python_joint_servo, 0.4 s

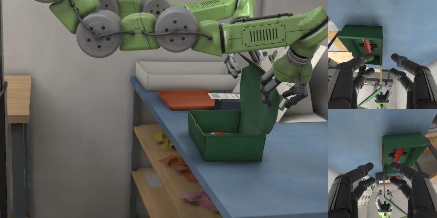R joints 10 44 41 16 87 -135 -128, 661 -150 191, -4 59 -81, -100 2 6, 35, tips 18 -26 147, 18 25 147, -18 25 147, -18 -25 147. L joints 11 48 31 24 162 141 -55, 661 160 192, -6 -59 -81, 100 -2 -6, 34, tips 19 25 147, 18 -25 146, -18 -25 146, -18 25 147. Torso joints 740. Base. Camera 162 -1470 531, 15 95 -27, 99 -14 5
right.servo_j([0.170, 0.768, 0.708, 0.282, 1.521, -2.357, -2.234])
right.gripper.move(0.035)
right.move_thumb(0.018, -0.026, 0.147)
right.move_index(0.018, 0.025, 0.147)
right.move_middle(-0.018, 0.025, 0.147)
right.move_ring(-0.018, -0.025, 0.147)
left.servo_j([0.185, 0.829, 0.544, 0.418, 2.830, 2.468, -0.958])
left.gripper.move(0.034)
left.move_thumb(0.019, 0.025, 0.147)
left.move_index(0.018, -0.025, 0.146)
left.move_middle(-0.018, -0.025, 0.146)
left.move_ring(-0.018, 0.025, 0.147)
torso.move(0.740)
base.move(0.000, 0.000, 0.000)

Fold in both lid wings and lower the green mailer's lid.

right.gripper.move(0.019)
right.move_thumb(0.018, -0.017, 0.147)
right.move_index(0.018, 0.016, 0.147)
right.move_middle(-0.018, 0.016, 0.147)
right.move_ring(-0.018, -0.017, 0.147)
left.gripper.move(0.019)
left.move_thumb(0.019, 0.017, 0.147)
left.move_index(0.018, -0.017, 0.146)
left.move_middle(-0.018, -0.017, 0.146)
left.move_ring(-0.018, 0.015, 0.147)
